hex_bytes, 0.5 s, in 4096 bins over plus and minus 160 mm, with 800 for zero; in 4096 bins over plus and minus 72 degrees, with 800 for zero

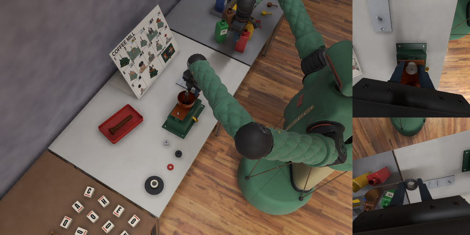R 359 1143 1160, 0 100 0, -51 0 -86, 33. L 136 1246 885, 0 100 0, 72 0 -70, 36. Camera 1384, 4 86 51, 100 -4 0

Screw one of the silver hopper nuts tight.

7FF801800800800800FEF7FA8017FC8037F730BABF
